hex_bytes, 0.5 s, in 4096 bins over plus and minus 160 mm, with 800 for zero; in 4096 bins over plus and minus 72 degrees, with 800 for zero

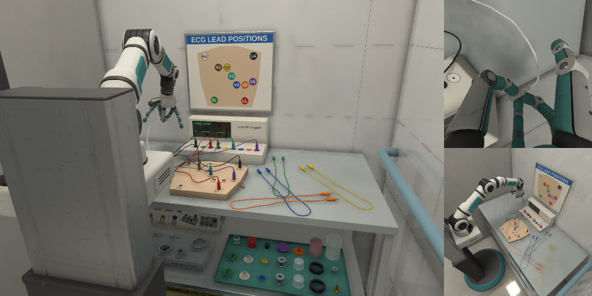R -299 400 1482, -22 95 23, 1 -23 97, 10, tips 0 -13 130, 89 -29 145, 7 11 131, -7 11 131, -91 -29 145. Base. Camera 570, -1 35 94, 100 3 0

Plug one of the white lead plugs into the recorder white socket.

501A277F472184F8FCFFF800800800800800800800800800800800800800800800800800800
